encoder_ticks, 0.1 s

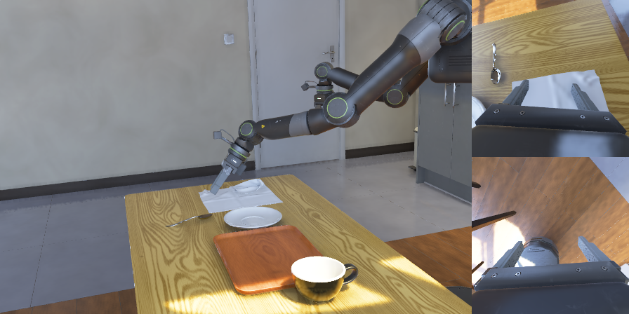R joints 38 5 76 7 -112 9, 597 -200 885, 0 0 -100, 0 -100 0, 110. L joints 40 19 37 -13 -52 36, 705 460 793, 42 46 -78, 54 -82 -19, 85. Torso joints 765. Camera -158 1711 1271, 51 -82 -24, -86 -52 -6
2482,2100,2909,2128,768,2149,110,2508,2265,2474,1905,1455,2462,85,765

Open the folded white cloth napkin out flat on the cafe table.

2482,2100,2908,2128,769,2149,110,2515,2278,2530,2007,1338,2224,45,765
